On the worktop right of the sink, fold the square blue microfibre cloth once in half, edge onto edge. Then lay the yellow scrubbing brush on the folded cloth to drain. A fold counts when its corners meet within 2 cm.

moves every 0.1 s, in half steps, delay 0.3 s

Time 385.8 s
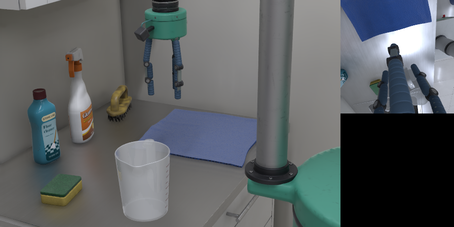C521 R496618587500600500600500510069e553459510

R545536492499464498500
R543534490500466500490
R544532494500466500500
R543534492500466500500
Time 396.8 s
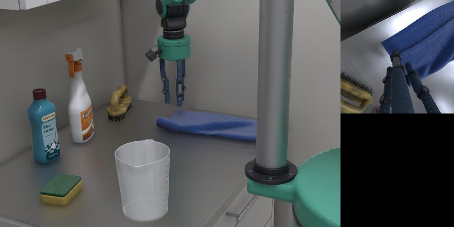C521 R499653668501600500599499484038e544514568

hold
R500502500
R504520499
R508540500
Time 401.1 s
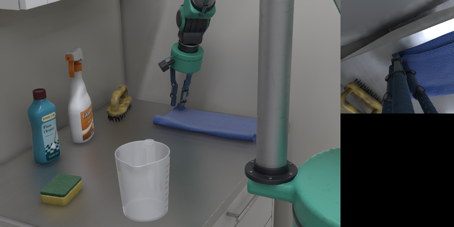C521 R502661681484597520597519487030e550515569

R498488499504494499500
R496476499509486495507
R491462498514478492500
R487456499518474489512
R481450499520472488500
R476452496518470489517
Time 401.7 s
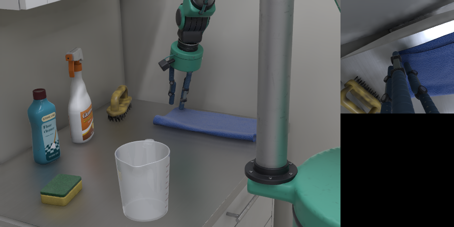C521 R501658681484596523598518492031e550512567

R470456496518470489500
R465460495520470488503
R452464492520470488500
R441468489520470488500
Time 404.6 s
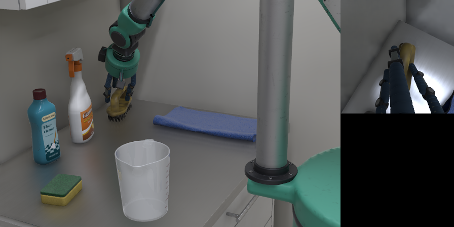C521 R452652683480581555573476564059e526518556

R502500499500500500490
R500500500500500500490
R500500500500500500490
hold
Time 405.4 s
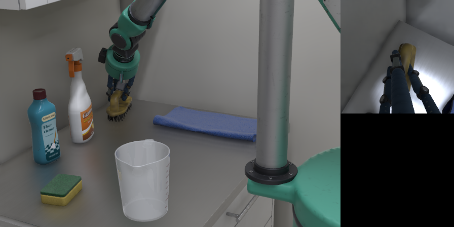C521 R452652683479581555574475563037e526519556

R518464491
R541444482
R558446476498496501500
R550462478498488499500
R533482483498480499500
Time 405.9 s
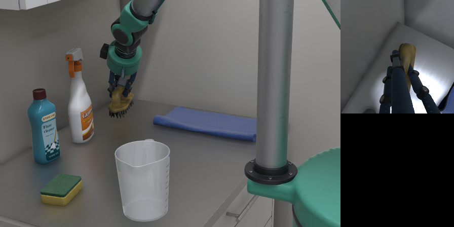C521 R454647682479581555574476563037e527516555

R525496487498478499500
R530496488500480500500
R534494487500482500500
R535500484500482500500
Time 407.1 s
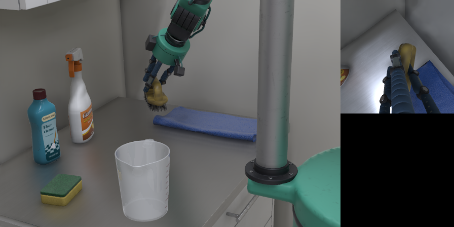C521 R482640670458581542541475588037e551501549

R570498468499464498500
R572498468499464498500
R571498466499464498500
R568502469499464498500
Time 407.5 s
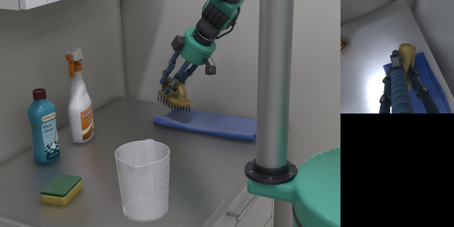C521 R496640663449581530517476595037e564502545

R555502474498464499500
R549510476498468499500
R554524477499476498500
R553534475500486500500
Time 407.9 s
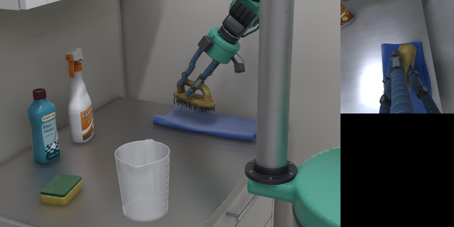C521 R511640656443581516492475596037e573503545

R541538482
R525536491499498498500
R513524494
R505514496
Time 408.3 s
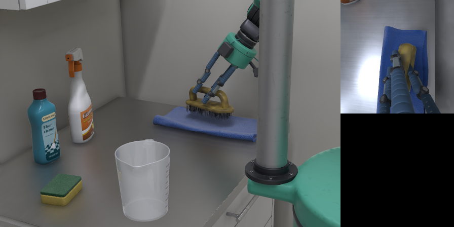C521 R521645652441581507477475594037e579506547

hold
hold
hold
hold
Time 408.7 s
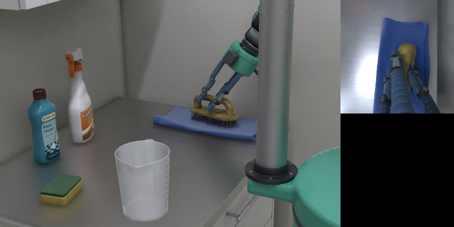C521 R524650651442581507477476594037e580508548

R500500500500500500533
hold
hold
hold
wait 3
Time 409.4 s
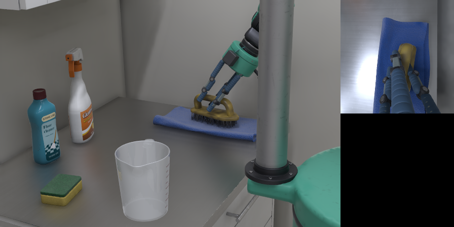C521 R524650651442581507477476594037e580508548

hold
R506494498499500496500
R514484498499500488500
R522470498497500480500
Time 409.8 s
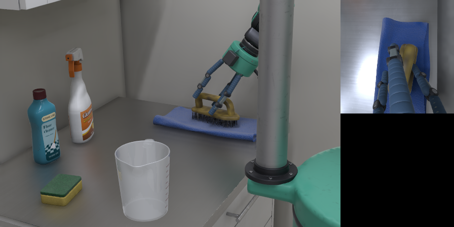C521 R524650651442581507477476594070e580508548

R528458496496500472500
R530450496497500466500e481452478
R524444497496500464500
R516442498494500464500
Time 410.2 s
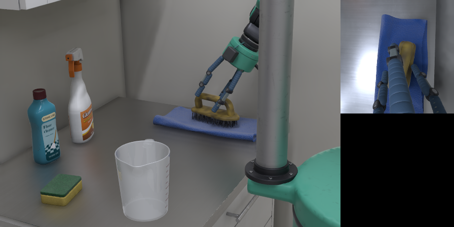C521 R526647650448585506475478594070e579504547

R511438501494500464500
R506440498495500468500
R504448501496500472500
R502466501497498480500
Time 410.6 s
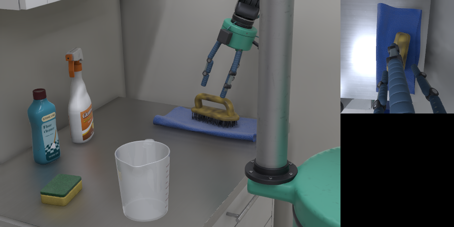C521 R531636650470595504471487595070e575494543

R500484500
hold
R502498499
hold
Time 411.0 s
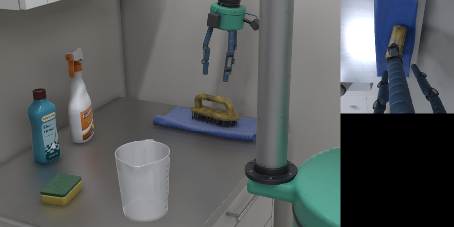C521 R532626650489599501469495595070e570489542

hold
hold
hold
hold
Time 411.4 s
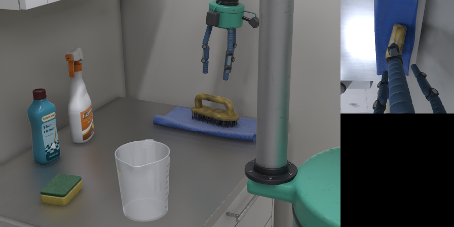C521 R532625650490599501469496595070e570489542

hold
hold
hold
hold
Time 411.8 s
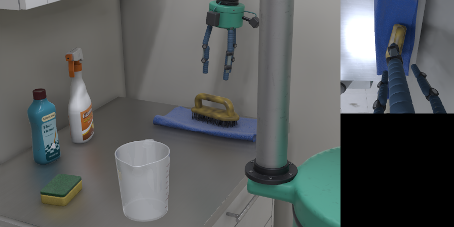C521 R532625650490599501469496595070e570489542

done
